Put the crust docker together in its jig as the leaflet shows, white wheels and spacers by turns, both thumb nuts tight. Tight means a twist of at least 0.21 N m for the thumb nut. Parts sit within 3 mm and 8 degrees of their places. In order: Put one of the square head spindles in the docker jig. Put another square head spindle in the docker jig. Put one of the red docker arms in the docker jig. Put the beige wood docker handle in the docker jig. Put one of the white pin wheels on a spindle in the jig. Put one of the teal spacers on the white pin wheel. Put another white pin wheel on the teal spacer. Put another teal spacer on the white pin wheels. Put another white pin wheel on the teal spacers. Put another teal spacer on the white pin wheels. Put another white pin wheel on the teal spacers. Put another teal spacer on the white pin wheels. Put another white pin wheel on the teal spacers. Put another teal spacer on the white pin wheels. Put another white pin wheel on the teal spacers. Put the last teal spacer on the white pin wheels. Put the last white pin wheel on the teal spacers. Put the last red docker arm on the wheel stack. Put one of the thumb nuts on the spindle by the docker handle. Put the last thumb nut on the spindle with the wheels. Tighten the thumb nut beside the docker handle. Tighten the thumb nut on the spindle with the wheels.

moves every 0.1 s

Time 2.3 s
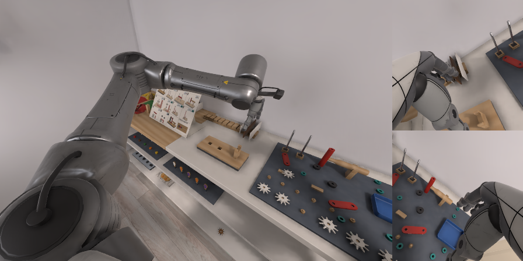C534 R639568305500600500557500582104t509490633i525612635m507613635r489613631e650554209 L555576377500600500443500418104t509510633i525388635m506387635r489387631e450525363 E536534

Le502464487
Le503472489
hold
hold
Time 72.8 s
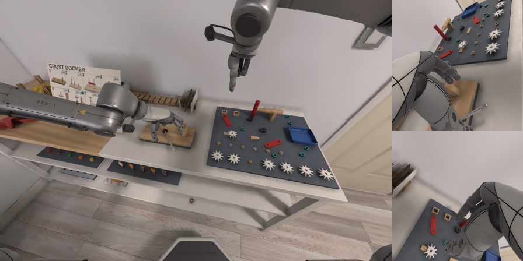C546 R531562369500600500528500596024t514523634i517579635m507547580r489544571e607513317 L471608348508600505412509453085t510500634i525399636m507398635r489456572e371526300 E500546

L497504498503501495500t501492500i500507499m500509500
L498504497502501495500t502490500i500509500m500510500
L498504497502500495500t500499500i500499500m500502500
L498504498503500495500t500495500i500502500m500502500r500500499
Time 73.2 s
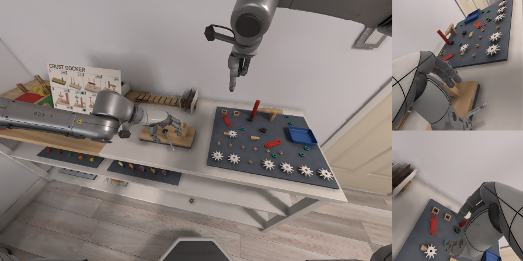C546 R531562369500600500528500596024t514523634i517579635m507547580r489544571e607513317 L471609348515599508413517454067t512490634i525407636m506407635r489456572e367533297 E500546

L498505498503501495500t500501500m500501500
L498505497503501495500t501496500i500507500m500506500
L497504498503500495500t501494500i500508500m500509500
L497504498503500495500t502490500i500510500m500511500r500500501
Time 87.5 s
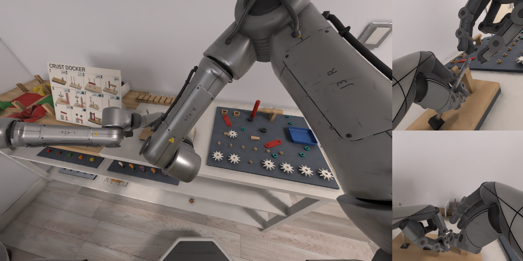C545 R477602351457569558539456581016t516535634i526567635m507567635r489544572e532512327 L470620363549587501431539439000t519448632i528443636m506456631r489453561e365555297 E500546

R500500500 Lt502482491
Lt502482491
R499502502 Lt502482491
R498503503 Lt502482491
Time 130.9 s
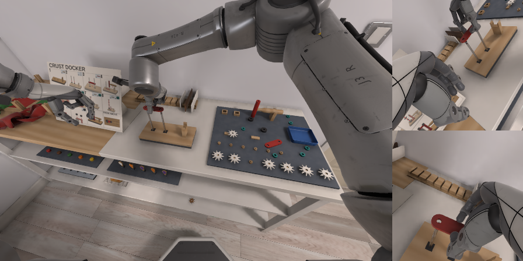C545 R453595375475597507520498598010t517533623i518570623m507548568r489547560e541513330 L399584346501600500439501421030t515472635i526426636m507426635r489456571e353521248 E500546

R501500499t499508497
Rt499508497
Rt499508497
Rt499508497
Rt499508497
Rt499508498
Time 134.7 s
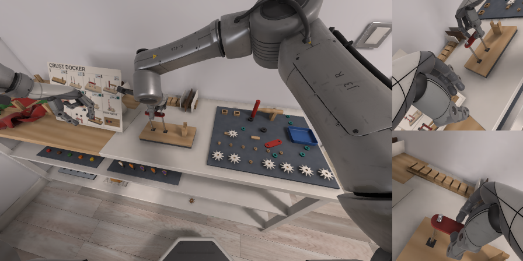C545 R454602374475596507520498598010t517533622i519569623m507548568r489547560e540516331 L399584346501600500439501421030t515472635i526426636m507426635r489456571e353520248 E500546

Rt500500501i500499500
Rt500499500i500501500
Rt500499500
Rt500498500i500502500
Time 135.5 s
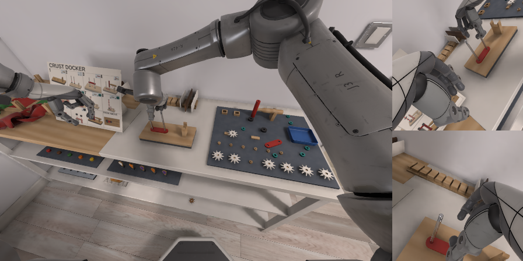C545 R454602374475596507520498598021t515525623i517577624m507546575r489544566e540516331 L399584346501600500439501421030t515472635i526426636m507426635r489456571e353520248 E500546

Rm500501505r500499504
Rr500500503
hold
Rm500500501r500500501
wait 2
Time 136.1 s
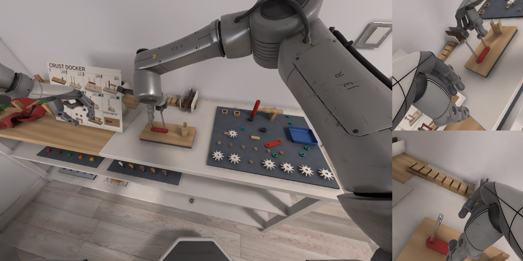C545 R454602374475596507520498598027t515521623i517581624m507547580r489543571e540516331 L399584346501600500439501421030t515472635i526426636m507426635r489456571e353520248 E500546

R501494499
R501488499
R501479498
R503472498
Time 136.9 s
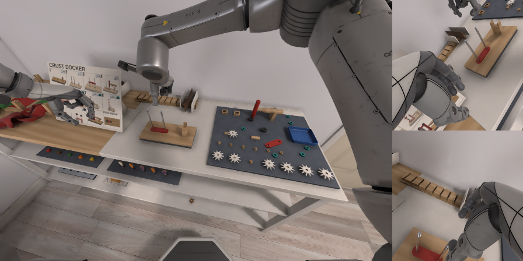C545 R464583377475597507520498598027t515521623i517581624m507547580r489543571e549506328 L399584346501600500439501421030t515472635i526426636m507426635r489456571e353520248 E500546

R553496511499500497500
R555498512499500497500
R555499511499500497500
R554499510499500497500
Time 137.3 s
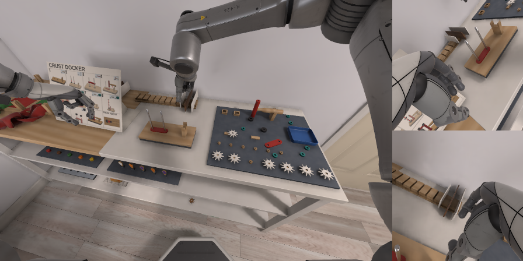C545 R486583382479598506520498598027t515521623i517581624m507547580r489543571e568504327 L399584346501600500439501421030t515472635i526426636m507426635r489456571e352520248 E500546

R554499510499500496500
R554499510499501496500e536500492
R553499510499501497500
R553499510499500497500
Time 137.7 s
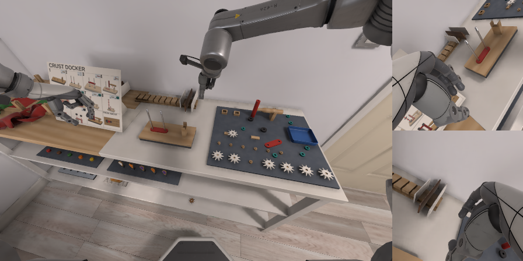C545 R508583387484599505520498598027t515521623i517581624m507547580r489543571e584504324 L399584346501600500439501421030t515472635i526426636m507426635r489456571e352521248 E500546

R554499510498500497500
R555499510498500497500
R554499510499500497500e531504487
R554499511500500497500
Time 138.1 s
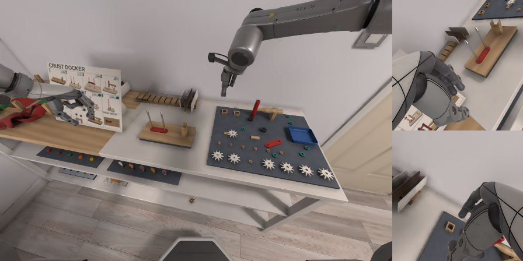C545 R530583392488599503520499598027t515521623i517581624m507547580r489543571e599506318 L399584346501600500439501421030t515472635i526426636m507426635r489456571e352521248 E500546

R554499511500500497500
R554500510499500497500
R554500510499501497500
R554501510499501497500e522507488
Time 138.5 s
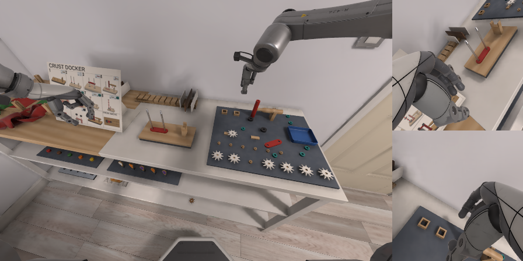C545 R553583397493600502520499598027t515521623i517581624m507547580r489543571e612509312 L398584346501600500439501421030t515472635i526426636m507426635r489456571e352521248 E500546

R553500510499500497500
R553499510500500497500
R554500509500500497500
R553501510499500497500
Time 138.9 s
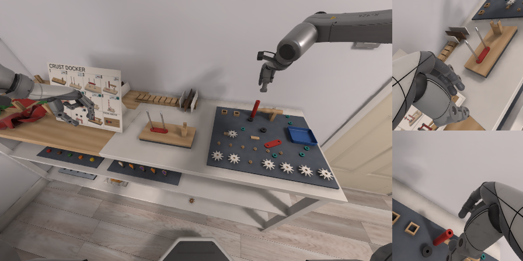C545 R575584402497600501520500598027t515521623i517581624m507547580r489543571e621513307 L398585346501600500439501421030t515472635i526426636m507426635r489456571e352521248 E500546

R552506510499500497500
R548512509500501497500
R535522505500501498500e506512500
R521529502
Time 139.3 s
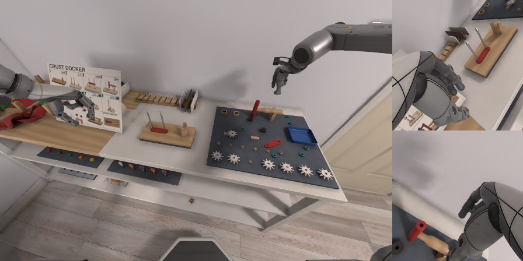C545 R592591405500600500521500598027t515521623i517581624m507547580r489543571e626518304 L398585346500600500439501421030t515472635i526426636m507426635r489456571e352521248 E500546

R509530501
R503525500
R500517499
R500511498
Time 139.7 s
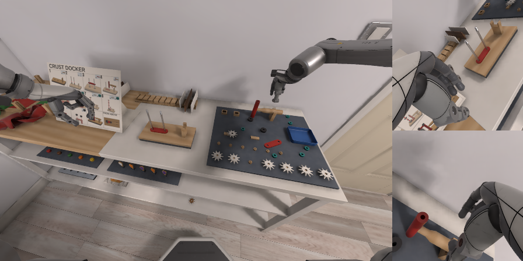C545 R594601406500600500520500598027t515521623i517581624m507547580r489543571e626522306 L398585346501600500439500421030t515472635i526426636m507426635r489456571e352521248 E500546

R500505498
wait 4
R500499499
hold
R500499499
hold
R500499499
hold
Ri500501502m500500501
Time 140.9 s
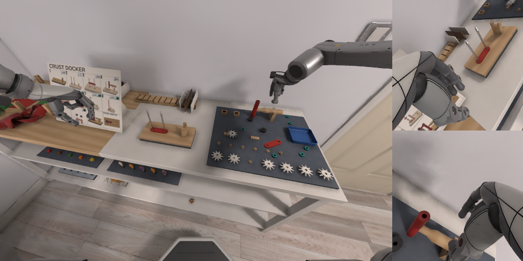C545 R594602406500600500521500598027t515521623i517581624m507547580r489543571e626523306 L398585346501600500439500421030t515472635i526426636m507426635r489456571e352521248 E500546

Rt499495505i501508507m499501512
Rt496484511i502520512m498515537
Rt495474510i506526509m499538550
Rt496477505i505522503m501561540
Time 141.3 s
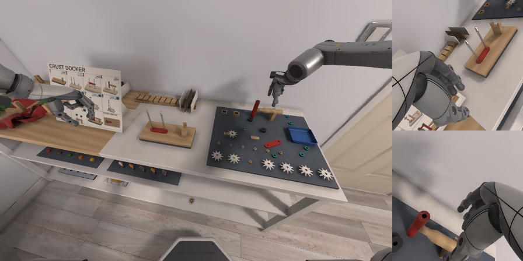C545 R594602406500600500521500598059t511506633i519601635m505560617r489543571e626523306 L398585346501600500439500421030t515472635i526426636m507426635r489456571e352521248 E500546

Rt498486500i507510499m502545518
Ri504504499m502527502
Rt499496499i503501500m501512500
hold
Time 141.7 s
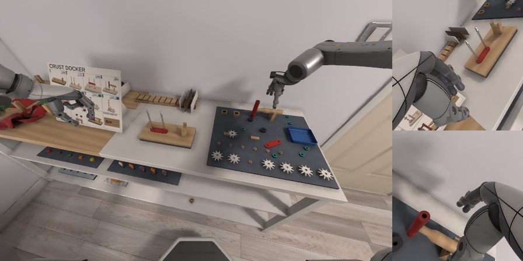C545 R593602406500600500521500598104t509491633i526613635m507611635r489543571e626523306 L398585346501600500439500421030t515472635i526426636m507426635r489456571e352521248 E500546

Rt500498500
hold
R500500499t501505501i500496501m500496500
R500502499i500495501m500495500
R500505499t501507501i500495500m500492500
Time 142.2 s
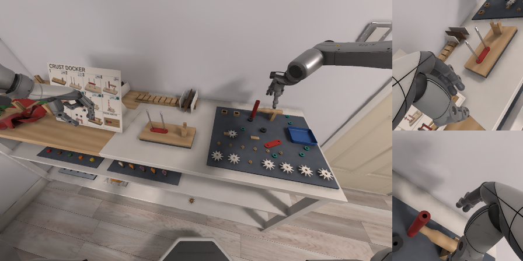C545 R593602406500600500521500598100t509494634i526609636m507610635r489543571e626523307 L398585346501600500439500421030t515472635i526426636m507426635r489456571e352521248 E500546

R500508499t501505500i500496500m500495500
R500512499t501507500i500494500m500494500
R501516499t501503500i500496500m500495500
R501519499t501505500i500494500m500493500
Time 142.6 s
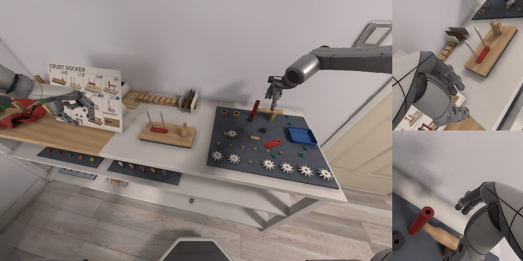C545 R593607406500600500520500598086t510501634i526602636m507602635r489543571e626525308 L398585346501600500439500421030t515472635i526426636m507426635r489456571e352521248 E500546

R501520498t501506500i500493500m500491500
R500519499t502510500i500490500m500490500
R500517499t502511500i500489500m500489500e495507507
R500514499t502511500i500490500m500489500
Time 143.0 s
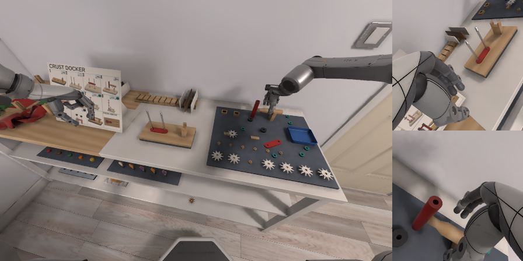C545 R593616406500600500521500598065t512510634i526592636m507591635r489543571e625528310 L398584346500600500439500421030t515472635i526426636m507426635r489456571e352521248 E500546

R500510499t502510500i500490500m500495500
R501507499t501509500i500496500m500495500
R501504499t500502500i500495500m500495500
R500502499t500502500i500496500
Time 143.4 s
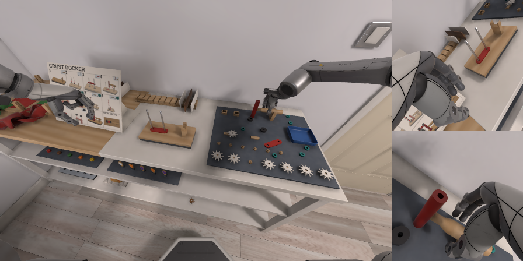C545 R594619406500600500521500598047t514520634i526583636m507583636r489543571e624530311 L398584346500600500439500421030t515472635i526426636m507426635r489456571e352521248 E500546

Rm500499500
R500500499t500507499i500495499m500497499r500500498
Rt500501500i500500499m500499500r500500501
Ri500501500r500500501
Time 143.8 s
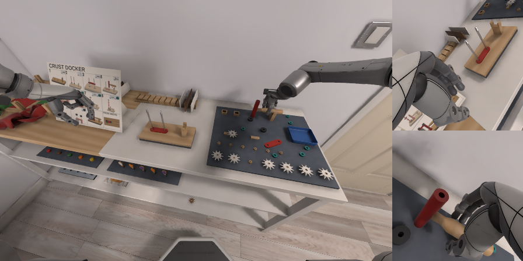C545 R593619406500600500521500598040t514523634i526578635m507579635r489543571e624530311 L398584346501600500439500421030t515472635i526426636m507426635r489456571e352521248 E500546

Rt500500501i500497500m500498500r500500501
Rt501504500i500496500m500495500
Ri500495500m500495500
Rt501505500i500496500m500495500
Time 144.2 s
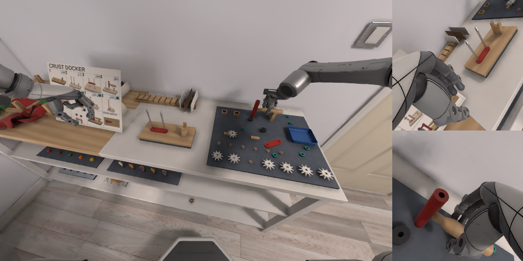C545 R593619406500600500521500598033t515526634i526575635m507575635r489543571e624530311 L398584346501600500439500421030t515472635i526426636m507426635r489456571e352521248 E500546

Rt501504500i500496500m500495500
Ri500496500m500495500
Rt501504500i500496500m500495500
Ri500496500m500495500
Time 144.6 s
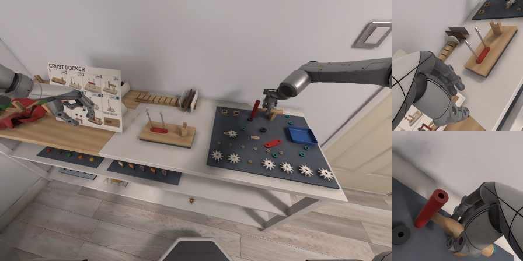C545 R593619406500600500521500598024t515530634i526570635m507570636r489543571e624530311 L398584346501600500439500421030t515472635i526426636m507426635r489456571e352521248 E500546

Rt501504500i500496500m500499500
Rt500501500i500499500m500498499
Rt501510497i499496498m499494497r500500498
Rt502519494i499491497m499489496r500500497
Rt502525491i498488496m499487494r500500497
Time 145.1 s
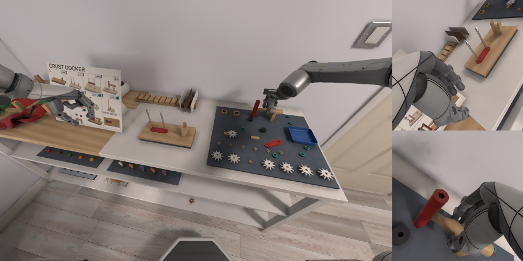C545 R593619406500600500521500598021t516532634i525568635m507569635r489543570e624530311 L398584346500600500439500421030t515472635i526426636m507426635r489456571e352521248 E500546

Rt502523492r500500497
Rt502523492i498488496m499487494r500500497
Rt502523492r500500497
Rt502523492m500487495r500500497
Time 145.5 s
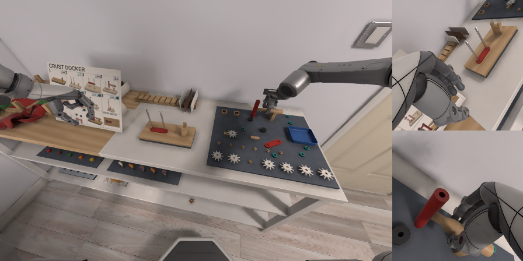C545 R593619406500600500520500598020t516533634i525568635m506568635r489543566e624530311 L398584346500600500439500421030t515472635i526426636m507426635r489456571e352521248 E500546

Rt502523492r500501497
Rt501523492r500501497
Rt501523492r500501497
Rt501523492r500501498
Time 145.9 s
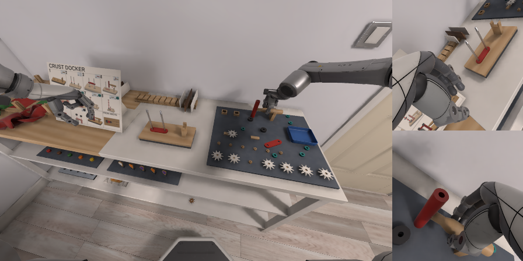C545 R593619406500600500521500598020t516533634i525568635m507568635r489545562e624530311 L398584346501600500439500421030t515472635i526426636m507426635r489456571e352521248 E500546

R500498499t501523492r500501498
R500496499t501523492r500502499
R501494498t501523492
R501492498t501523492
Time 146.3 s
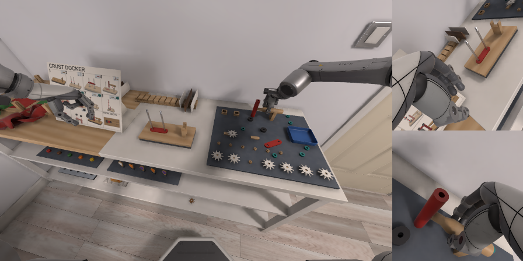C545 R593618406500600500521500598019t516533634i525568635m507568635r489546560e624529310 L398584346501600500439500421030t515472635i526426636m507426635r489456571e352521248 E500546

R501490499t501523492
R500487499t501523492
R500485498t501523492
R500486498t501523492
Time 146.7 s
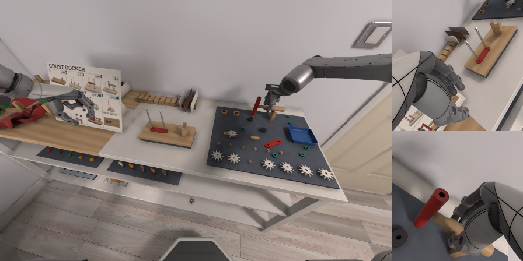C545 R594614406500600500521500598019t516533634i525568635m507568635r489547560e625527309 L398584346501600500439500421030t515472635i526426636m507426635r489456571e352521248 E500546

R501488499t501523492
R501490499t501523492
R500492499t501523492
R500495499t501523492
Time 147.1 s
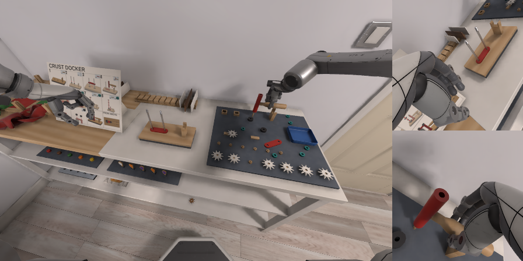C545 R594610406500600500521500598019t516533634i525568635m507568635r489547560e625526308 L398584346500600500439500421030t515472635i526426636m507426635r489456571e352521248 E500546

R500497499t501523492
Rt501523492
Rt501523492
Rt501523492
Rt501523492
R500497499t501523492
R499494499t501523492
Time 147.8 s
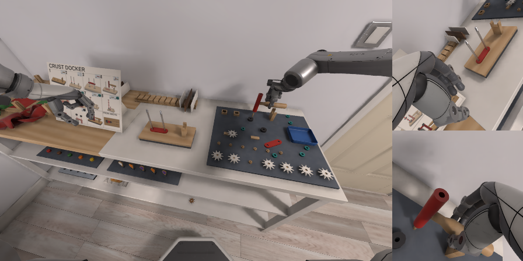C545 R594609406500600500521500598019t516533634i525568635m507568635r489547560e625526308 L398584346500600500439500421030t515472635i526426636m507426635r489456571e352521248 E500546

R498489499t501523492
R497485498t501523492
R495480498t501523492
R494474498t501523492
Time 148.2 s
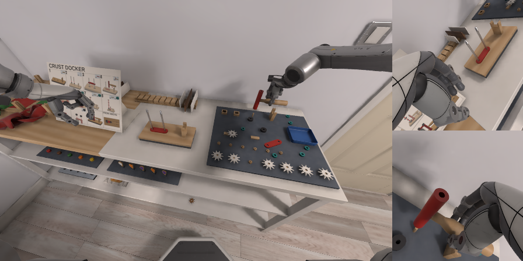C545 R593605405500600500521500598019t516533634i525568635m507568635r489547560e625523307 L398584346500600500439500421030t515472635i526426636m507426635r489456571e352521248 E500546

R491468497t501523492
R487465495t501523492e494483498
R480462494t501523492
R472462492t500523492
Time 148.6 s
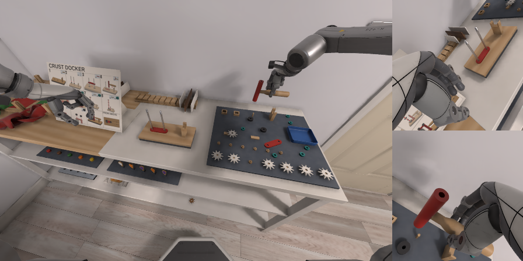C545 R587590404500600500521500598019t516533634i525568635m507568635r489547560e624516305 L398584346500600500439500421030t515472635i526426636m507426635r489456571e352521248 E500546

R465467490t500523492
R458474487t500523492i499489497
R454483486t500523492
R451490485t500523492
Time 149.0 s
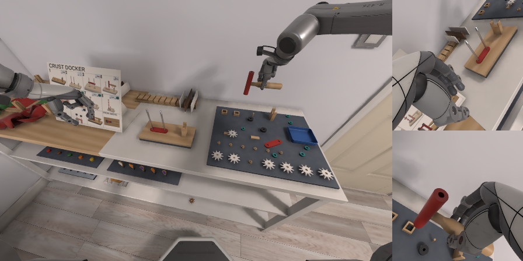C545 R570579399500600500521500598019t516533634i526568635m508568635r489547560e618509307 L398584346500600500439500421030t515472635i526426636m507426635r489456571e352521248 E500546

R451496485500499500500t500523492e476487514
R451498485t500523492
R451498485t500523492
R451499485t500523492
